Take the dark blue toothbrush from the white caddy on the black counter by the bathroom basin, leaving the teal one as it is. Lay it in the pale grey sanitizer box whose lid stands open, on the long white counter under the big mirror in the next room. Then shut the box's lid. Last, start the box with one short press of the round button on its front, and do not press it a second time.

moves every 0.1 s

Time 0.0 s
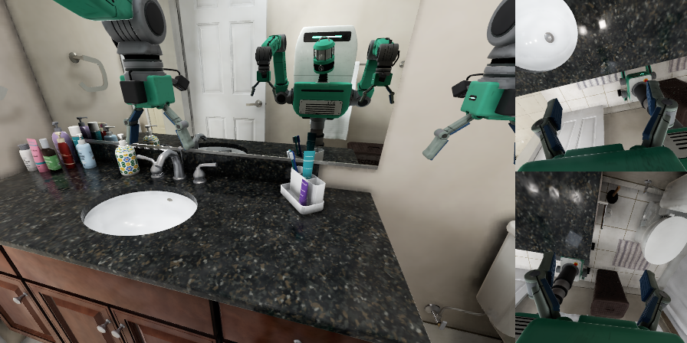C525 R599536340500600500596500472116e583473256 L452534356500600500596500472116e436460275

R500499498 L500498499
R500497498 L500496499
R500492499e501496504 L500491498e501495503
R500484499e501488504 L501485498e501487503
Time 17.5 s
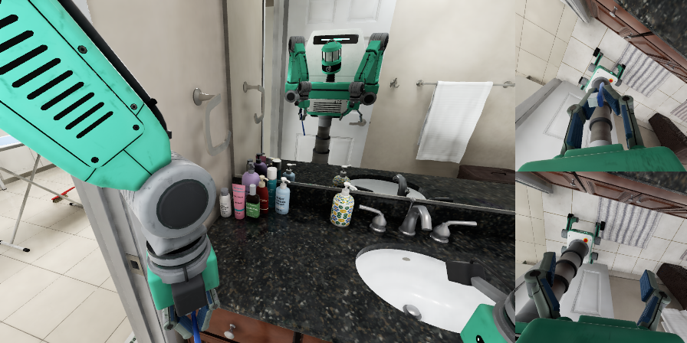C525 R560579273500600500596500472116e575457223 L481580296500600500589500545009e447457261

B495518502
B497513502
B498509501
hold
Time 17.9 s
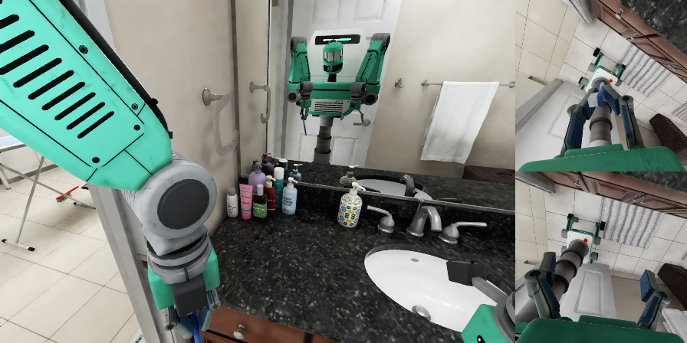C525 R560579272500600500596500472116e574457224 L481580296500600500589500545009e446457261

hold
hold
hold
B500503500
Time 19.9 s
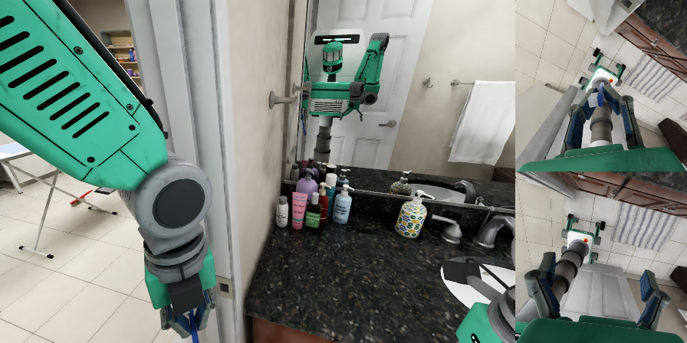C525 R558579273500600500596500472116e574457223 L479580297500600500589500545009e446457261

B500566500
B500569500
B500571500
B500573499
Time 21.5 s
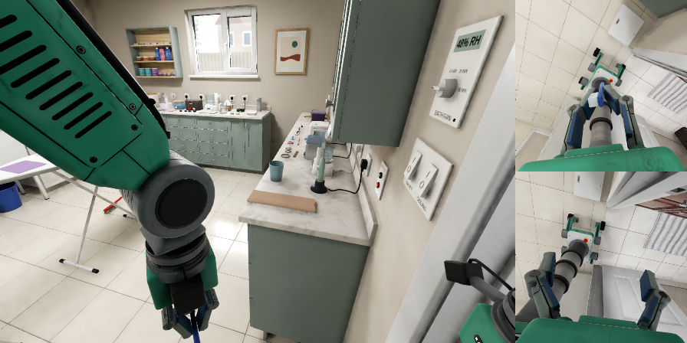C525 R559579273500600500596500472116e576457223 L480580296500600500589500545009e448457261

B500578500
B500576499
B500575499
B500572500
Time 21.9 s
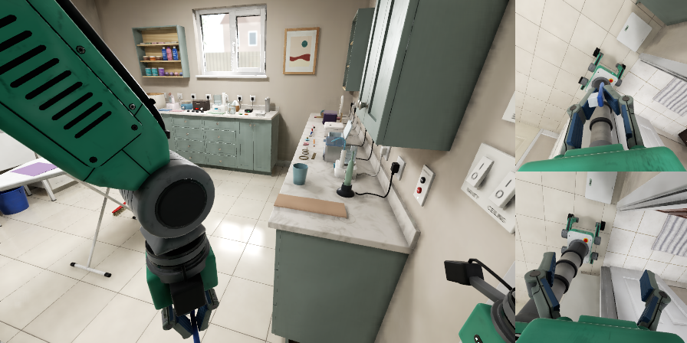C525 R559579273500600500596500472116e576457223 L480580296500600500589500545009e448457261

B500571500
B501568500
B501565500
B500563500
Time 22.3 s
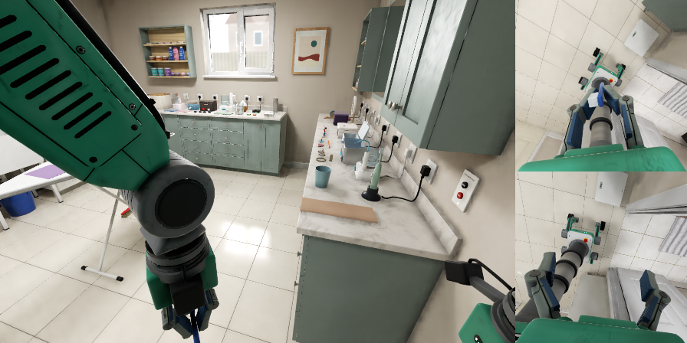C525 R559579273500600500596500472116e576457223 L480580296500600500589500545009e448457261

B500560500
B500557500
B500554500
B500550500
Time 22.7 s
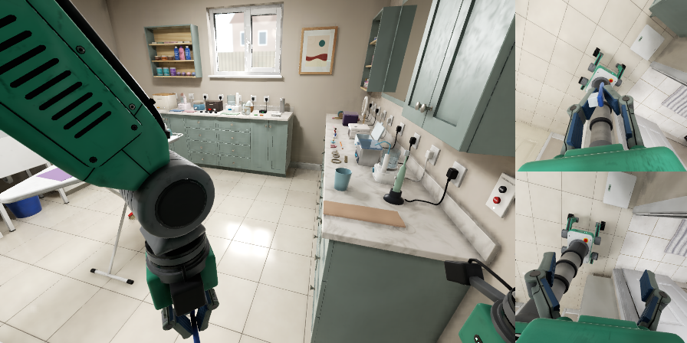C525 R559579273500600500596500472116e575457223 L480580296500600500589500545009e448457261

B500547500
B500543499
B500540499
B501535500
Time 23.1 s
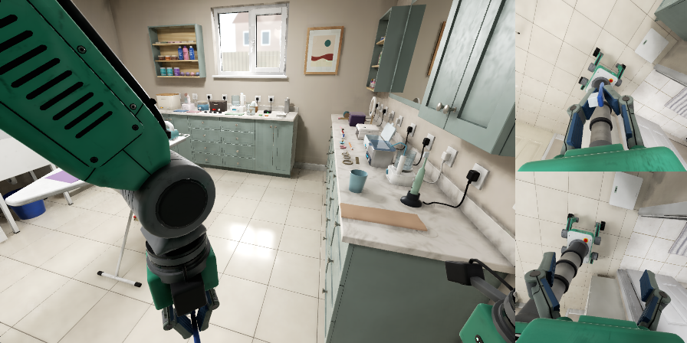C525 R560579273500600500596500472116e575457223 L481580296500600500589500545009e447457261

B500531500
B500527500
B500523500
B500518500
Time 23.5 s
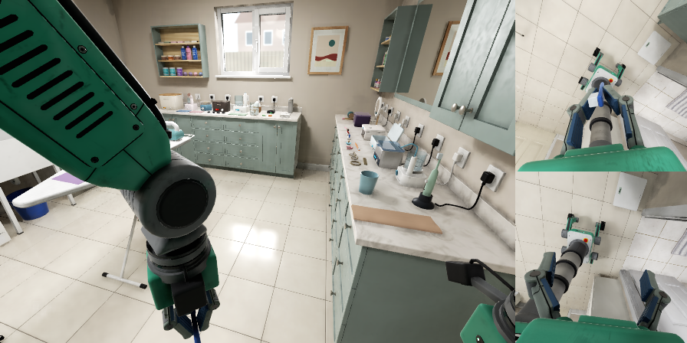C525 R560579273500600500596500472116e574457223 L481580296500600500589500545009e447457261

B500514500
B500510500
hold
hold
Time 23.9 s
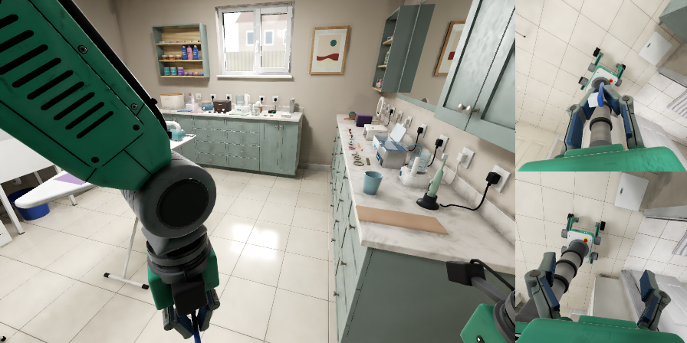C525 R560579272500600500596500472116e574456223 L481580296500600500589500545009e446457261

hold
hold
hold
hold
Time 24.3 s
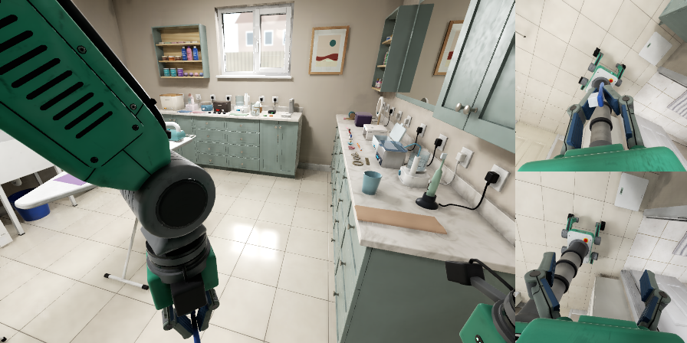C525 R559579273500600500596500472116e572457224 L480580296500600500589500545009e445457262

hold
B501501500
B505503498
B511506496
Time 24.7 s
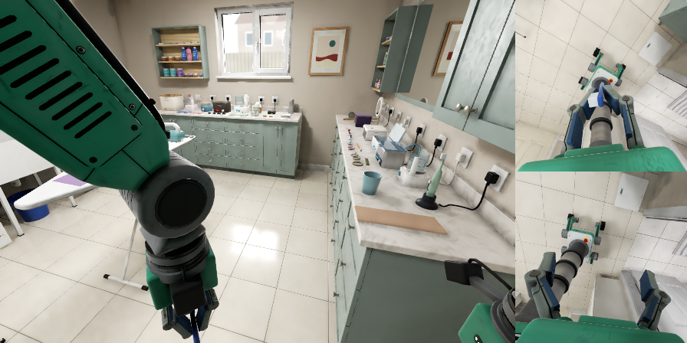C524 R559579273500600500596500472116e572457224 L480580297500600500589500545009e444457262

B517509495
B522513493
B528517491
B533520489
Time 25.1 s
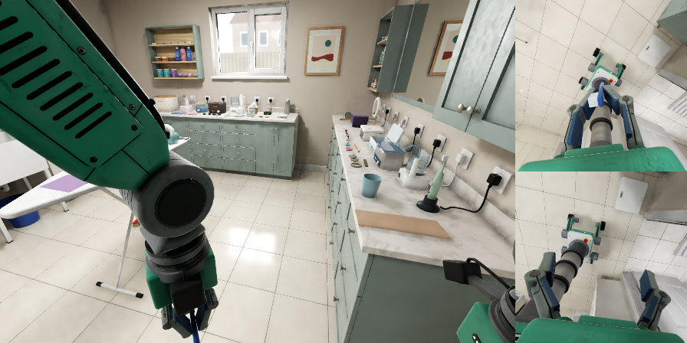C525 R559579273500600500596500472116e571457223 L480580297500600500589500545009e444457261

B538522488
B543525486
B548528485
B552530483
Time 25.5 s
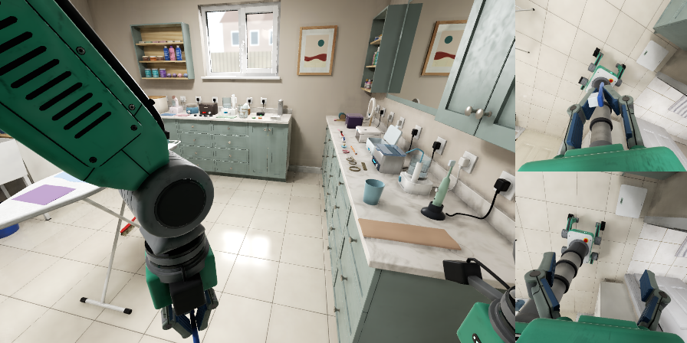C525 R559579273500600500596500472116e572457222 L480580297500600500589500545009e444457259

B555532482
B558533481
B561535481
B564536480
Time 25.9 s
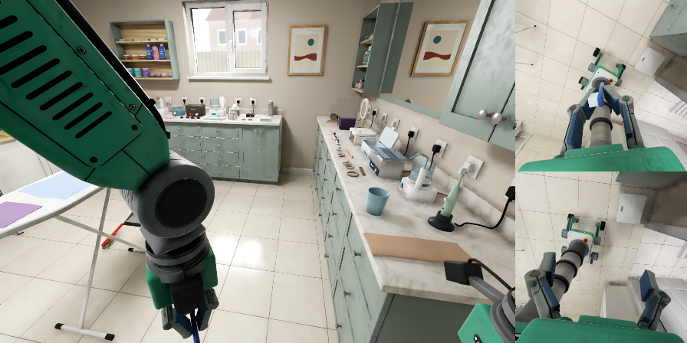C525 R559579273500600500596500472116e573457221 L480580297500600500589500545009e445457258

B566538479
B567538478
B567539478
B567539478
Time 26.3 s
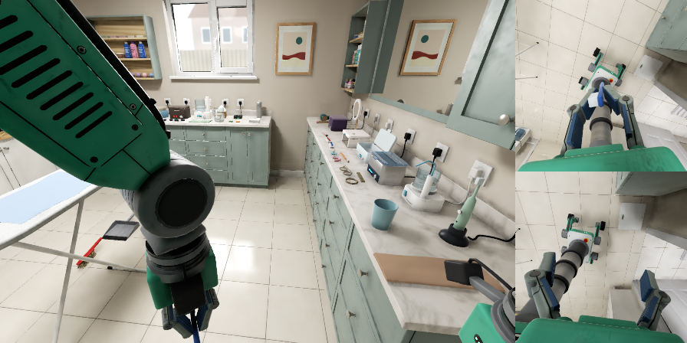C525 R559579273500600500596500472116e573457221 L480580296500600500589500545009e445457257

B567539479
B566538479
B565537479
B563536480
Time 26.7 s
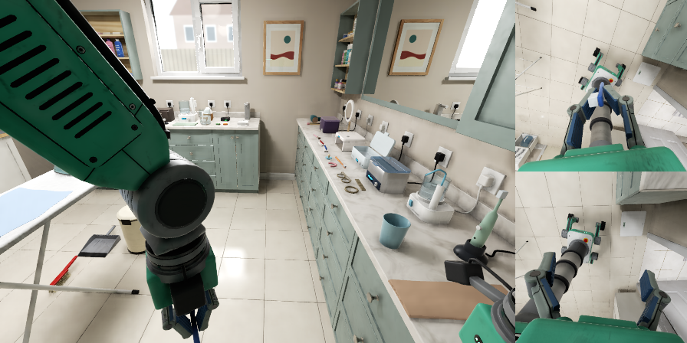C525 R559579273500600500596500472116e573457220 L480580296500600500589500545009e446457257

B561534481
B557532482
B554531482
B550529484
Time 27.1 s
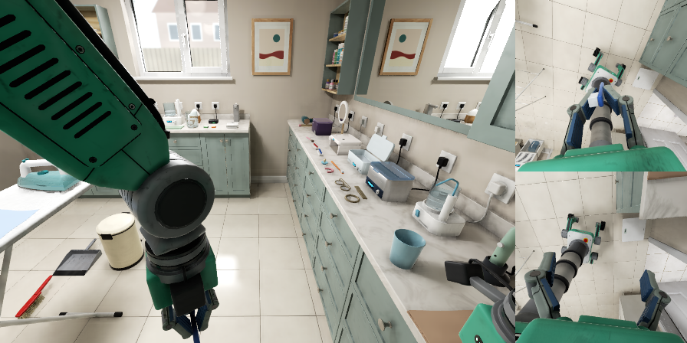C525 R559579272500600500596500472116e573456221 L480580296500600500589500545009e445457258

B545527485
B541524487
B536521488
B531518490
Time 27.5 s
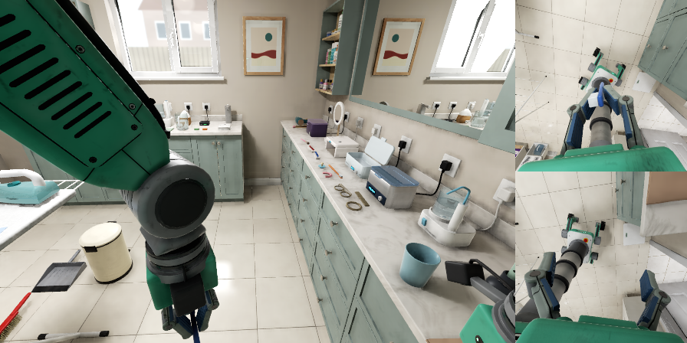C525 R559579272500600500596500472116e573456221 L480580296500600500589500545009e446457259

B525515492
B520512494
B514508495
B508505497
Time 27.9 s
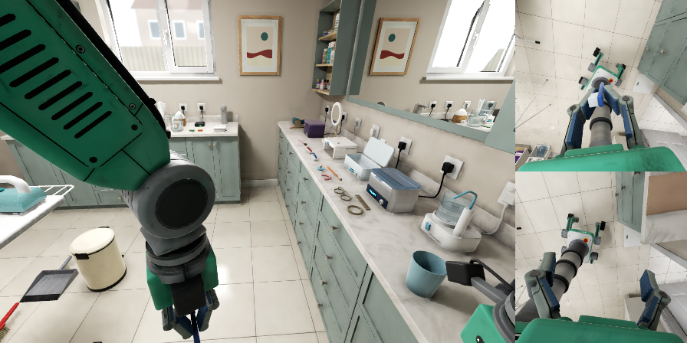C525 R560579272500600500596500472116e573456222 L481580296500600500589500545009e445457260

B503503498
B504504497
B509508492
B515514486
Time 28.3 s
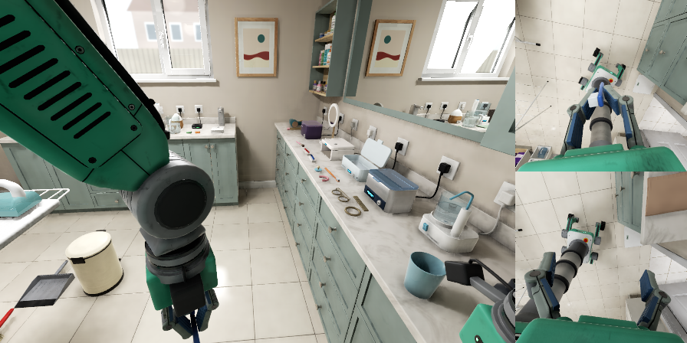C524 R559579273500600500596500472116e572457224 L480580297500600501589500545009e444457262

B521520481
B527524476
B533529471
B537532467
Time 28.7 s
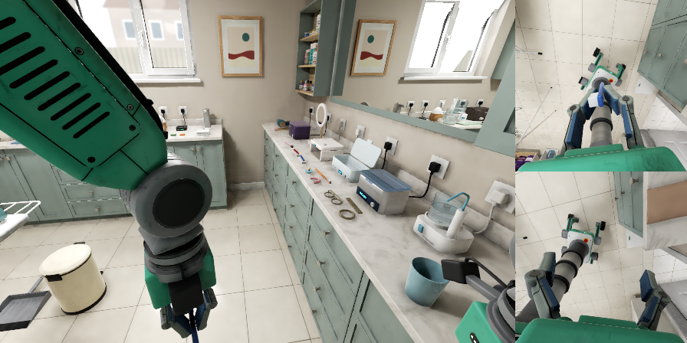C525 R558579273500600500596500472116e572457223 L479580297500600500589500545009e444457260

B542536463
B546539460
B550542456
B552544454
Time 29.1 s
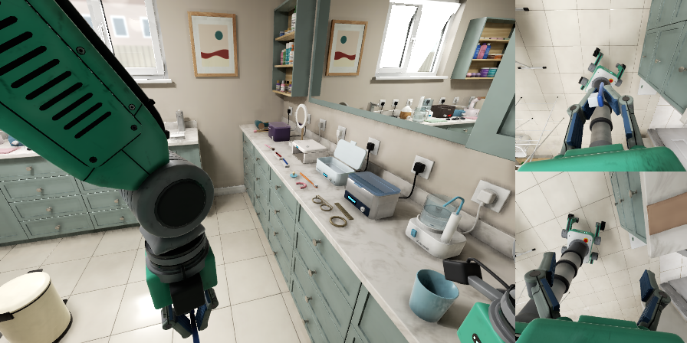C525 R559579273500600500596500472116e573457222 L480580297500600500589500545009e445457258

B555546452
B557548450
B558549449
B558550449
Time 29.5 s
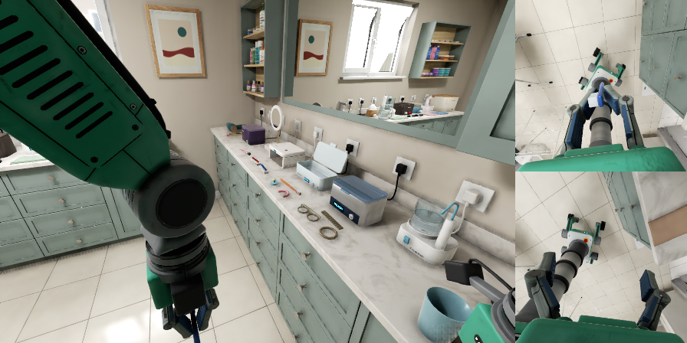C525 R559579273500600500596500472116e574457222 L480580296500600500589500545009e446457257

B559550449
B558549450
B556547451
B553545453
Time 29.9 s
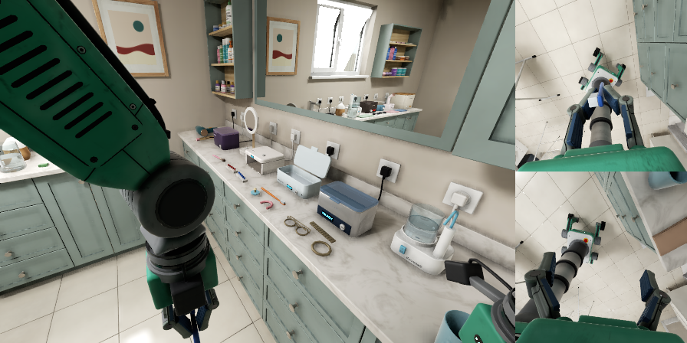C525 R559579273500600500596500472116e575457221 L480580296500600500589500545009e446457257

B551543455
B547540458
B544538461
B540534465
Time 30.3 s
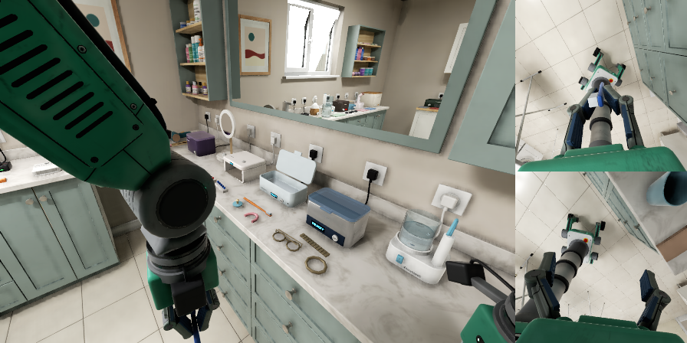C525 R560579272500600500596500472116e574456222 L481580296500600500589500545009e446457258

B535531469
B529526474
B524521479
B518516483
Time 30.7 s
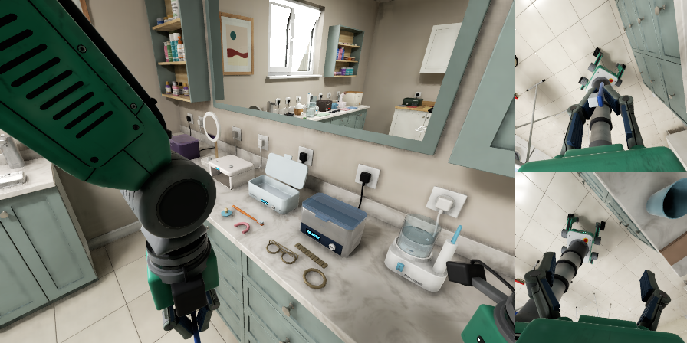C525 R560579272500600500596500472116e574456222 L481580296500600500589500545009e446457259

B512511488
B506506494
B503504497
B504508494
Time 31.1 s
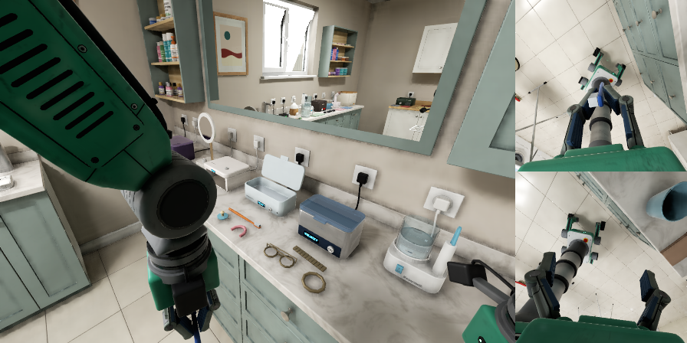C525 R560579272500600500596500472116e573456223 L481580296500600500589500545009e446457261

B508516488
B513526481
B517535474
B521542468
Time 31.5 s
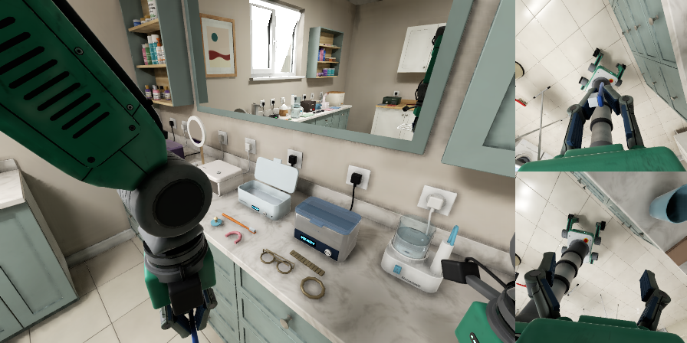C524 R558579273499600500596501472116e571457224 L479580297499600500589500545009e443457261

B525548463
B529553458
B532557454
B533560452
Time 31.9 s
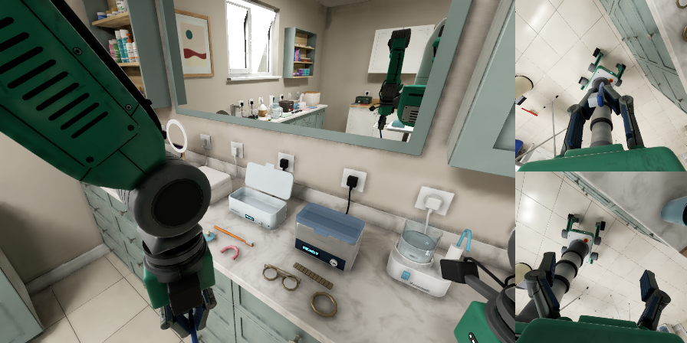C525 R558579273500600500596500472116e573457223 L479580297500600500589500545009e445457259

B535562450
B535564450
B536565449
B534563450
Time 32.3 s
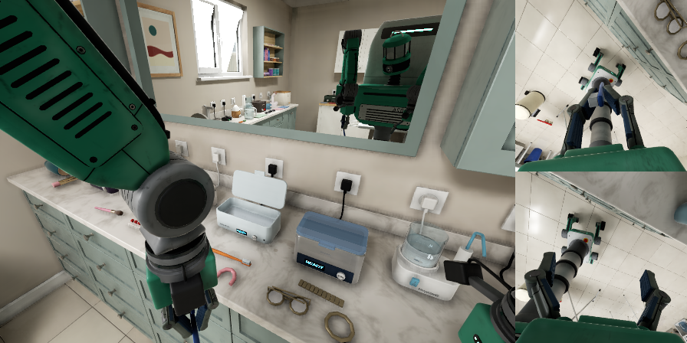C525 R559579273500600500596500472116e575457223 L480580297500600500589500545009e446457258

B534561452
B531557455
B529553459
B525547463
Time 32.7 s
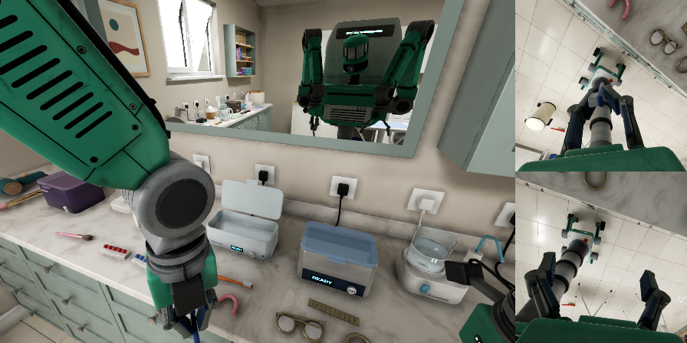C525 R560579273500600500596500472116e575457222 L481580296500600500589500545009e447457259

B521540468
B517533474
B513525481
B509517487
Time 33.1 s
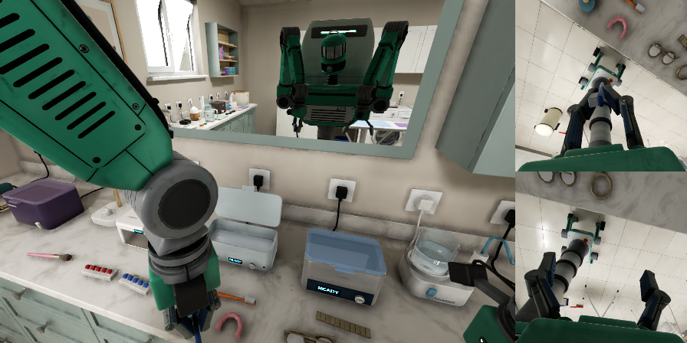C525 R560579272500600500596500472116e575456222 L481580296500600500589500545009e448457260

hold
hold
hold
hold
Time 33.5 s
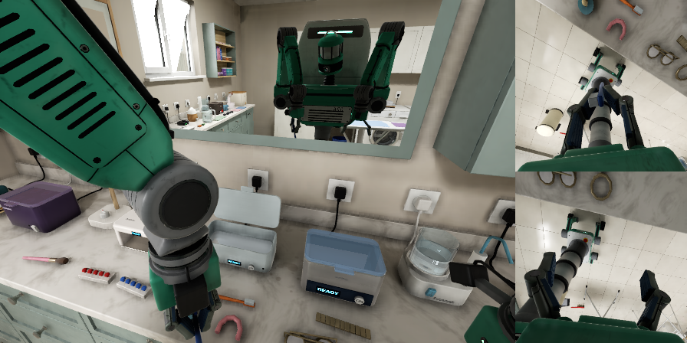C525 R560579272500600500596500472116e573456224 L481580296500600500589500545009e446457261

hold
hold
hold
hold
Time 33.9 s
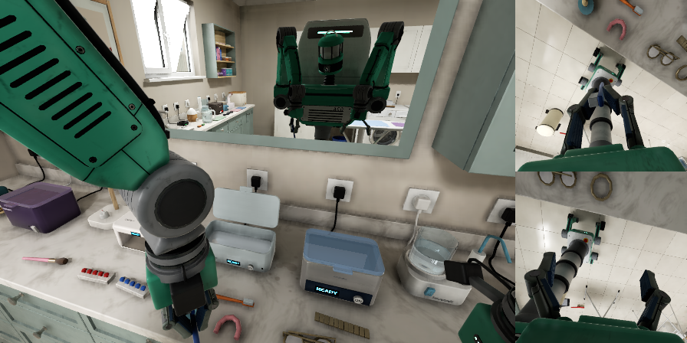C525 R559579273500600500596500472116e572457224 L480580296500600500589500545009e445457262

hold
hold
L501499511499497498500
L502500524497493496500
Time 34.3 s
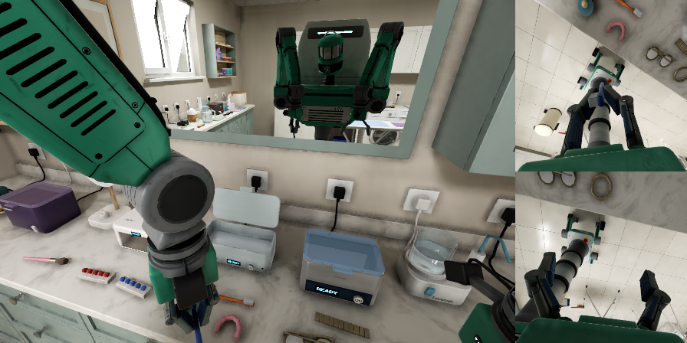C525 R559579273500600500596500472116e572457224 L480580300502600499588499547009e444457263

L503501538495488495500
L503501546495486494500
L503501551494485493500
L503501551495485493500
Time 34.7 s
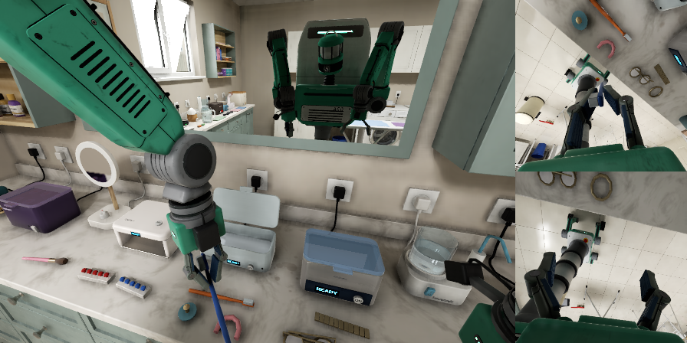C525 R559579273500600500596500472116e572457224 L482581319512599491577497564009e439462279

L504501551495485493500
L505501550495485493500e485523539
L504501550495486493500e485525538
L504501551495486493500
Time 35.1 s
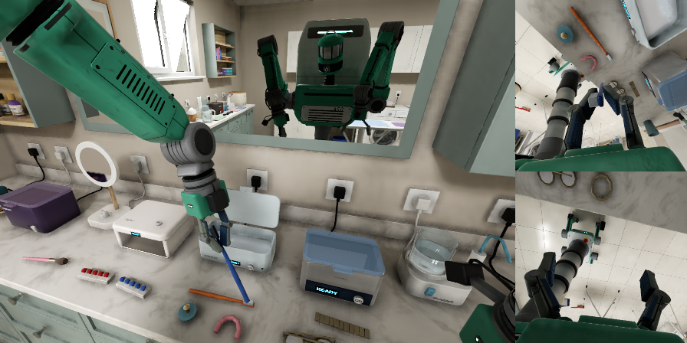C525 R559579272500600500596500472116e572456223 L483582340523596487562496578009e434471295

L505501551495486493500
L505501551495486493500
L504501551496487493500
L504501551496487494500
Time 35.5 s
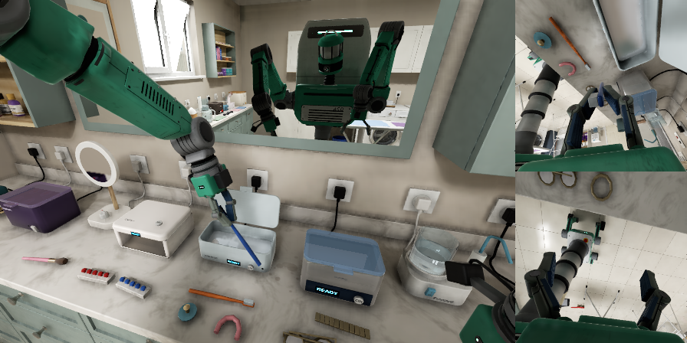C525 R559579272500600500596500472116e572456223 L485583361535592485545497589009e432482307

L505501549496487494500
L505501547496488494500
L504501537497491495500
L503500526498493497500
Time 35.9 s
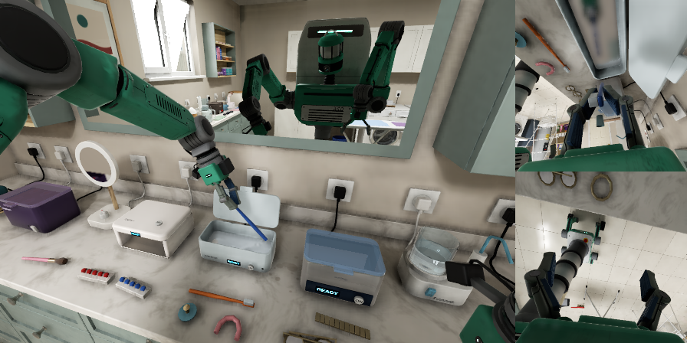C525 R559579272500600500596500472116e572456223 L486584379544589485532500595009e433495317

L503498513
hold
hold
hold
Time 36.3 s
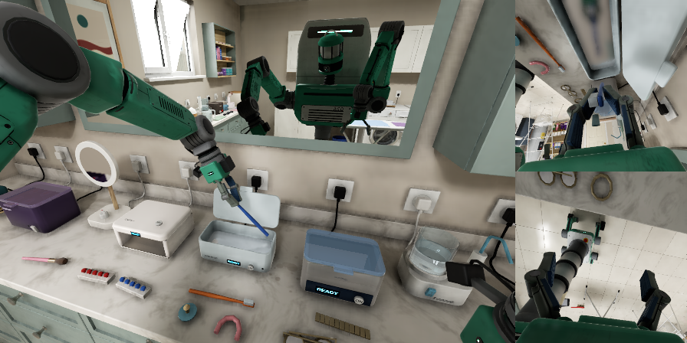C525 R559579272500600500596500472116e572456223 L487584382545588486529500596009e434497318

hold
hold
L501510499
L501521499500499499500
L501530500
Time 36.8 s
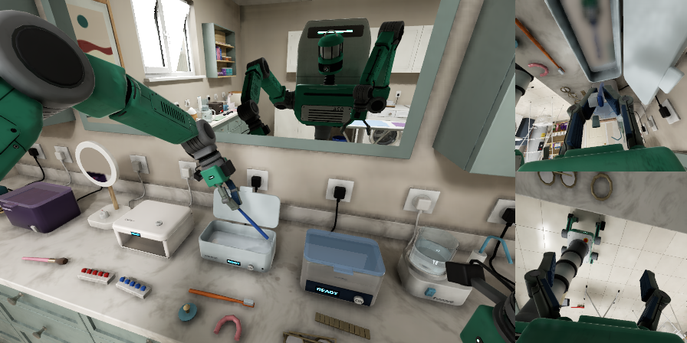C525 R559579272500600500596500472116e572456223 L487589382545588486529500596009e434500320

L501530501501498500500
L501529501
L500526500
L495522501
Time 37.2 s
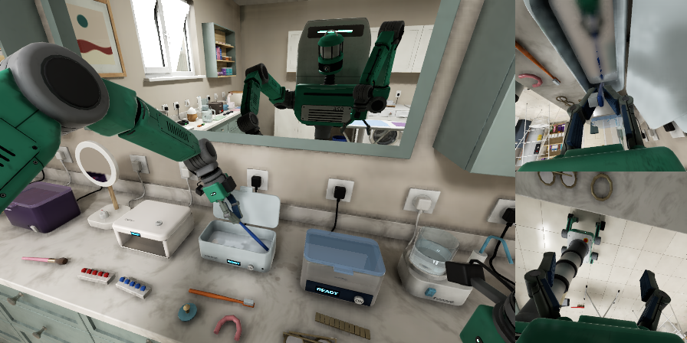C525 R559579272500600500596500472116e572456223 L487601383545588487527500596009e435507323

L491519502
L489519502500499500500
L489521501
L490522501
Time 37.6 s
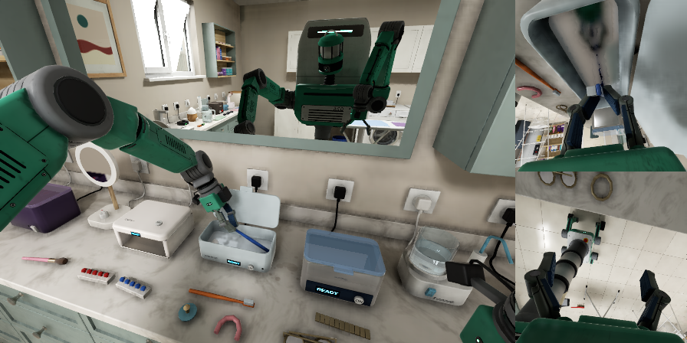C525 R559579272500600500596500472116e572456223 L483610384546588487527500596009e433513326

L492522501
L494520501
L496518500
L498515500
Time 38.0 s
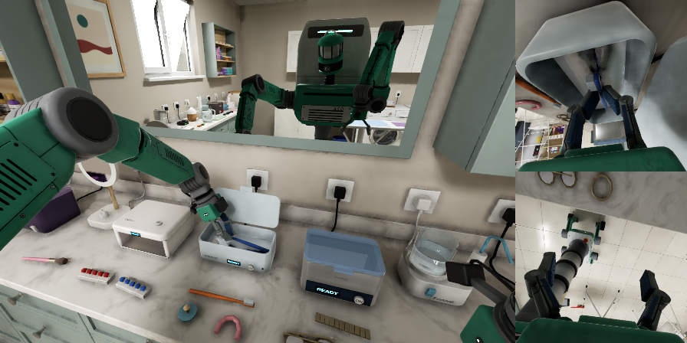C525 R559579272500600500596500472116e572456223 L480619385546588487527500596009e432519328

L499512499
L499507499
hold
hold
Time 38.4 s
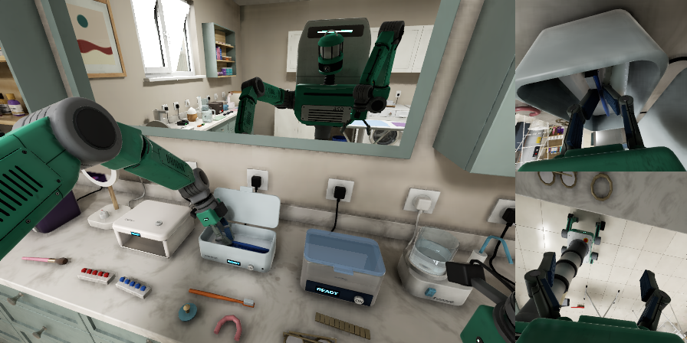C525 R559579272500600500596500472116e572456223 L479623385546588488527500596009e432522329

hold
L500500499500500500517
hold
hold
hold
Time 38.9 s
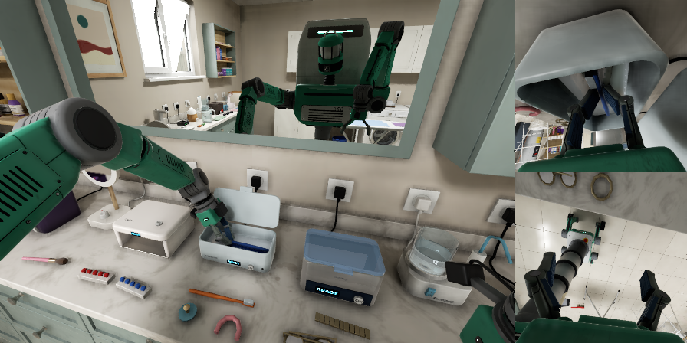C525 R559579272500600500596500472116e572456223 L479623385546588488527500596015e432522329

L500500498
Le498505501
hold
hold
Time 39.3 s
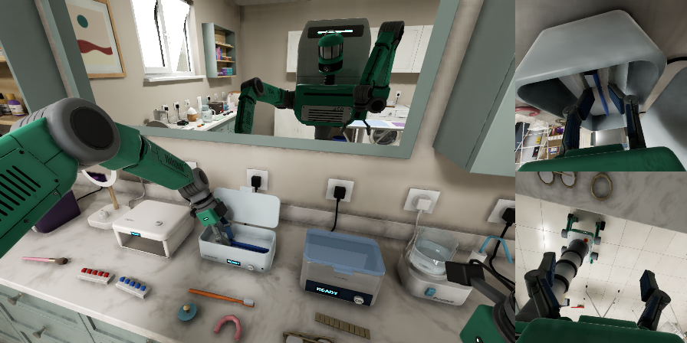C525 R559579272500600500596500472116e572456223 L479623385546588488527500596026e431522329

hold
hold
L500498498
L498488498
L497474498
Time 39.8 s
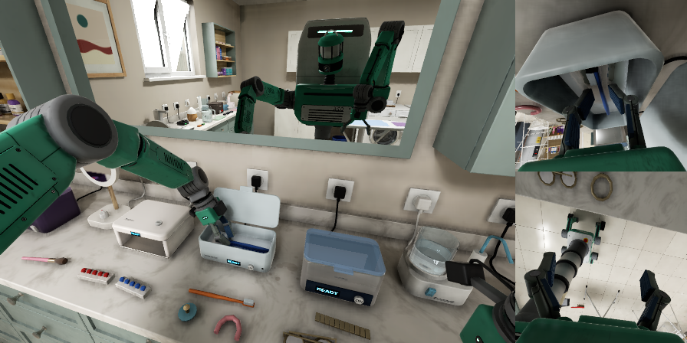C525 R559579272500600500596500472116e572456222 L479620385546588487527500596026e430521328

L497462499501501501500
L499456499502501502500
L505453502505500503500
L510449504507499504500
